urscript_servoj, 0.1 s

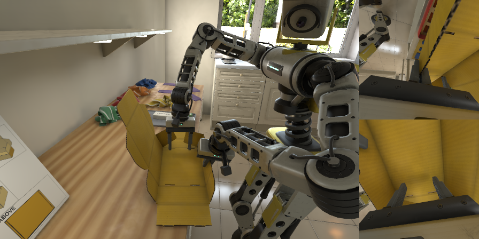R joints 110 -1 -140 89 -56 41 -26, 428 -5 42, -1 7 -100, 100 2 -1, 68. L joints 52 60 -81 129 62 -53 156, 334 107 42, 16 -48 -86, 98 0 18, 3. Torso joints 450. Base. Camera 448 740 487, -2 -92 -40, -100 1 2
servoj([1.9215, -0.0206, -2.4477, 1.5548, -0.9827, 0.7077, -0.4510]) # right
rq_move(98) # right
servoj([0.9111, 1.0385, -1.4056, 2.2485, 1.0863, -0.9283, 2.7283]) # left
rq_move(249) # left
set_torso([0.450])
set_base([0.000, 0.000, 0.0000])

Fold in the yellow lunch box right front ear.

servoj([1.8571, -0.0703, -2.4505, 1.4908, -1.0441, 0.7603, -0.3886]) # right
rq_move(105) # right
servoj([0.9118, 1.0376, -1.4054, 2.2485, 1.0877, -0.9301, 2.7304]) # left
rq_move(255) # left
set_base([0.000, 0.000, -0.0002])
